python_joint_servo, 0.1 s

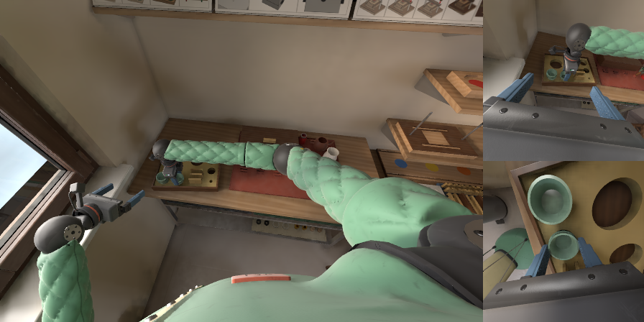R joints 52 8 -81 78 52 -85 -7, 709 176 59, 0 0 -100, 97 -24 0, 55. L joints -20 12 15 141 43 -67 -23, 532 297 286, 78 -37 -50, -43 -90 0, 110. Torso joints 915. Base. Head -13 52. Camera 134 -13 866, 59 -14 -79, -22 -97 0
right.servo_j([0.903, 0.134, -1.407, 1.369, 0.909, -1.491, -0.121])
right.gripper.move(0.055)
left.servo_j([-0.352, 0.205, 0.255, 2.461, 0.743, -1.166, -0.409])
left.gripper.move(0.110)
torso.move(0.915)
base.move(0.000, 0.000, 0.000)
head.move(-0.226, 0.909)

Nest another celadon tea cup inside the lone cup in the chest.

right.servo_j([0.903, 0.134, -1.407, 1.369, 0.910, -1.493, -0.121])
right.gripper.move(0.070)
head.move(-0.224, 0.908)
